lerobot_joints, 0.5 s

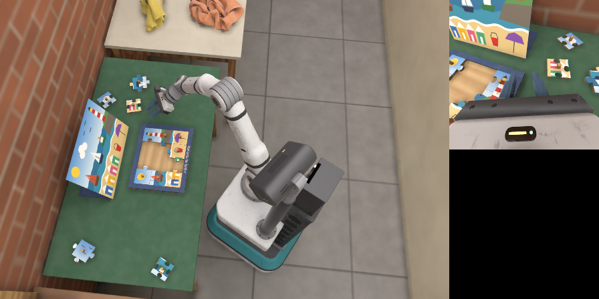R joints 14 31 109 -103 -49 -128, 655 26 93, 46 65 -61, 81 -58 0, 34. Torso joints 349. Base. Camera -77 502 1560, 21 -33 -92, -82 -57 1
{"j1.pos": 13.6, "j2.pos": 30.6, "j3.pos": 109.0, "j4.pos": -102.6, "j5.pos": -49.0, "j6.pos": -127.5, "grip.pos": 31, "t1.pos": 349.0, "forward.pos": 0.0, "left.pos": 0.0, "turn_left.pos": 0.0}

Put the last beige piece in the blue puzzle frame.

{"j1.pos": 10.0, "j2.pos": 34.5, "j3.pos": 104.3, "j4.pos": -84.5, "j5.pos": -33.2, "j6.pos": -126.0, "grip.pos": 31, "t1.pos": 348.9, "forward.pos": 0.0, "left.pos": 0.0, "turn_left.pos": 0.0}
